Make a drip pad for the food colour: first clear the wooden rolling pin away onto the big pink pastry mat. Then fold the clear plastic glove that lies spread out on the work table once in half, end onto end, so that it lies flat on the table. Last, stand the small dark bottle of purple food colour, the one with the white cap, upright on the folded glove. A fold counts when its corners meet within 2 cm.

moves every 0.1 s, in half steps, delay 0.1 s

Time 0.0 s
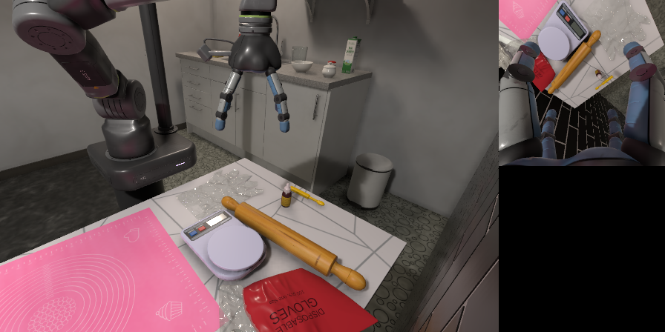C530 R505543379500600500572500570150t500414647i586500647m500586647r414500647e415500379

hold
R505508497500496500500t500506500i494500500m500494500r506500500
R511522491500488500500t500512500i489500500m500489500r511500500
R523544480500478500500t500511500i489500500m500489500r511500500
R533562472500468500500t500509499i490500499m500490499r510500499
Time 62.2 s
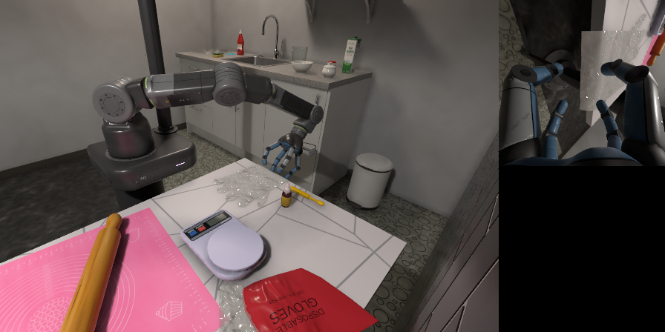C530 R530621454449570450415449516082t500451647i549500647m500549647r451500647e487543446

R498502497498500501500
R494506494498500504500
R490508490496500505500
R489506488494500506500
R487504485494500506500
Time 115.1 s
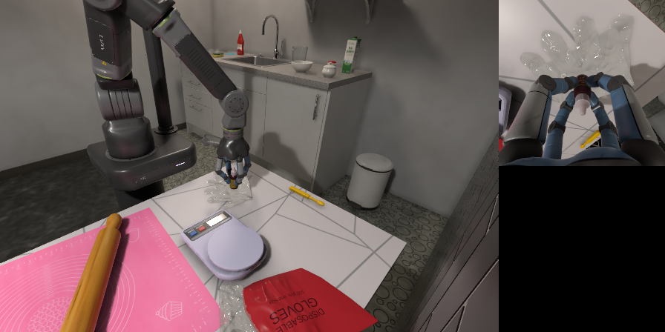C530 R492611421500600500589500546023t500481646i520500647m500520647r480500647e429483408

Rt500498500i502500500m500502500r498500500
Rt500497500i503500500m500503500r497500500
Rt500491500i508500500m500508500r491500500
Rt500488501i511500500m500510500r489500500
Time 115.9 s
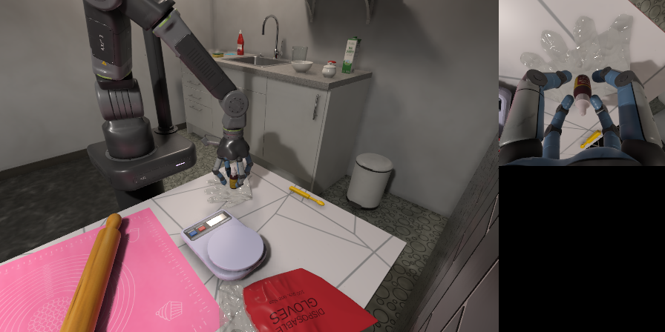C530 R492611421500600500589500546049t500467647i533500647m500532647r468500647e429483407

R500490500t500495500i505500500m500505500r495500500
R500472500t500490500i510500500m500511500r489500500
R500452500t500486500i514500500m500515500r485500500
R500436500t500489500
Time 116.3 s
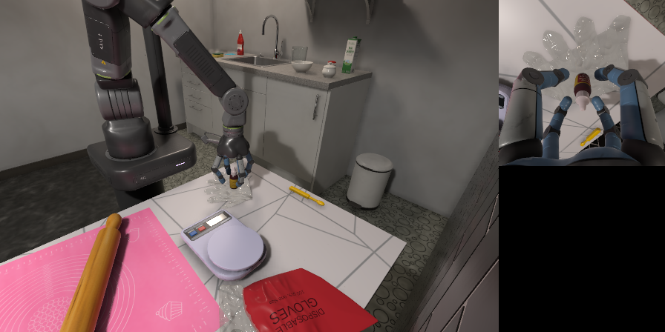C530 R491609421500600500589500546062t500461647i539500647m500539647r461500647e428482408

R499428498
R497422495
R493426492e451476551
R490434490e452484532
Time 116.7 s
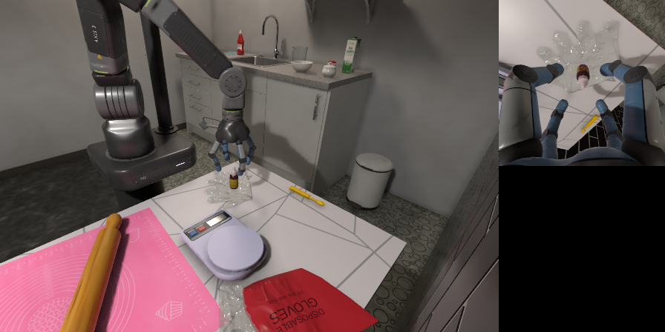C530 R491596420500600500589500546080t500452647i547500647m500548647r452500647e420477416

R487444489e454492508
R486446487e454498487
R485440486e443508461
R478420478e428516442
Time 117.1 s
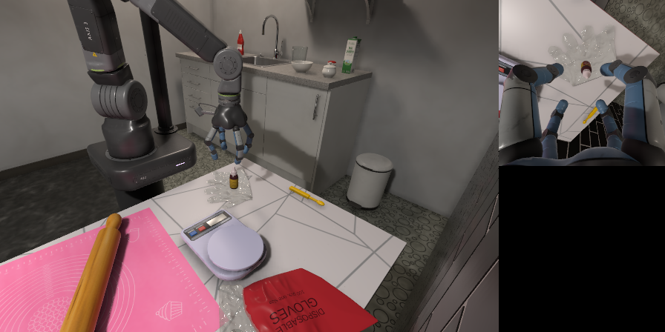C530 R489586418500600500589500546080t500452647i548500647m500548647r452500647e412475420

R475410475
R476418477
R484444484
R491472492
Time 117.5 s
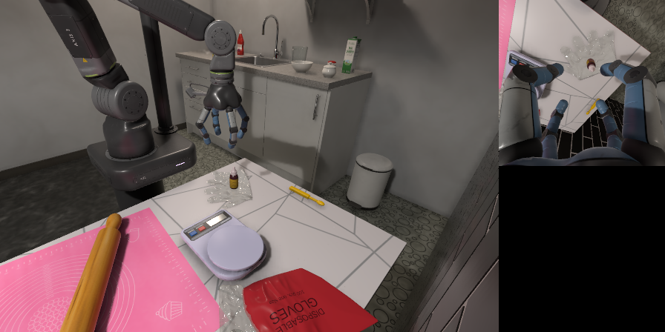C530 R485571414500600500589500546080t500452647i548500647m500548647r452500647e399478411

R496490498
hold
hold
hold
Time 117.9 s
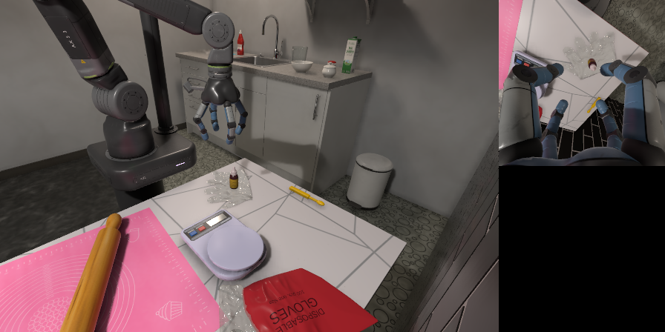C530 R484569414500600500589500546080t500452647i548500647m500548647r452500647e397479409

hold
hold
hold
hold
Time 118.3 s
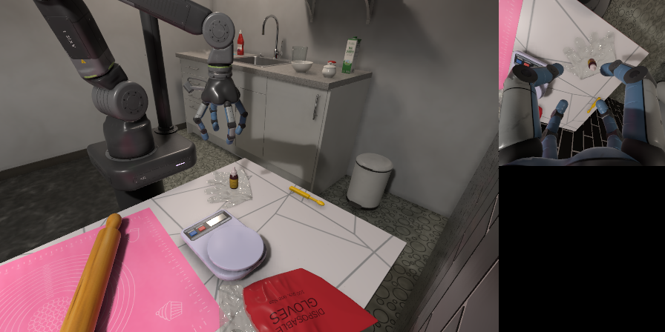C530 R484569414500600500589500546080t500452647i548500647m500548647r452500647e397479409

hold
hold
hold
hold
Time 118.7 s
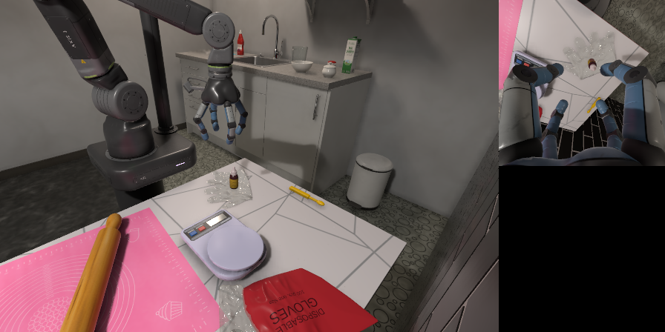C530 R484569414500600500589500546080t500452647i548500647m500548647r452500647e397479409

done
